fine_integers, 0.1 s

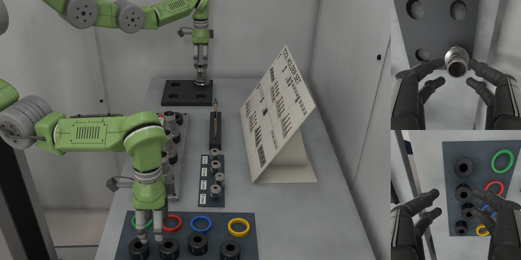R 430 -353 121, 1 0 -100, 6 100 0, 52, tips 18 -34 147, 18 34 147, -18 34 147, -18 -34 147. L 556 525 122, -1 -1 -100, 6 100 -1, 38, tips 18 27 147, 18 -27 147, -18 -27 147, -18 27 147. Base. Camera 532 -1003 812, 0 83 -55, 100 -1 -3
42959,-35336,12114,897,31353,10,5242,1842,-3443,14668,1842,3400,14670,-1842,3400,14670,-1842,-3400,14672,55585,52527,12199,-966,-31273,122,3805,1819,2708,14692,1842,-2697,14653,-1842,-2663,14661,-1842,2714,14667,0,0,0

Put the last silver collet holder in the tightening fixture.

42937,-35378,12104,898,31358,25,5244,1842,-3465,14640,1842,3435,14694,-1842,3436,14694,-1842,-3435,14696,55825,52743,12057,-957,-31370,-28,3794,1815,2706,14696,1842,-2643,14636,-1842,-2627,14667,-1842,2745,14690,8,-9,-1
